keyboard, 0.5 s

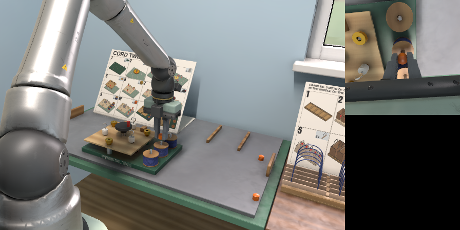R -16 438 902, 0 100 0, 89 0 -45, 17. Base. Camera 539, 2 38 93, 100 -5 0

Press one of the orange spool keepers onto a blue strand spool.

> f17 s1 x17
